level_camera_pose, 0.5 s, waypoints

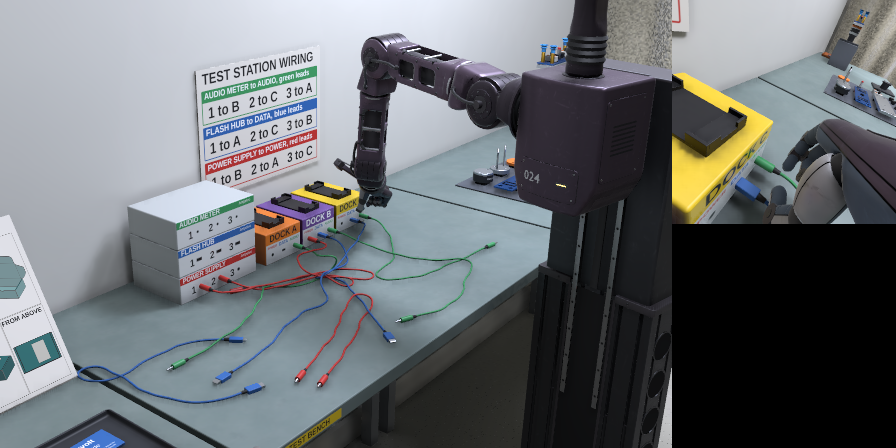R 75 735 1958, -28 92 26, 56 -6 83, 9, tips 14 25 91, 14 55 92, 5 36 59, -9 35 52, -18 34 46. Base. Camera 1642, 0 37 93, 100 -1 0
R519684739472592526556494583009t500500500i500500500m500500500r500500500l500500500 B500500500

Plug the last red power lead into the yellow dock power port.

R522678737472592526556494583008m500500503r500499503l500500502
